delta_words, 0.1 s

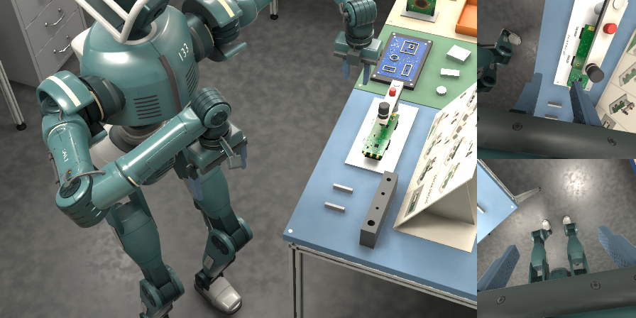R -118 1234 1031, 0 100 0, -75 0 -67, 110. L 213 1360 1453, 0 100 0, 92 0 -40, 40. Base. Camera 2427, -5 75 66, 100 6 0

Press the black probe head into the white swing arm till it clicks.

R right 0 L left 20 up 6 away 8 tipaway 0 B500500500
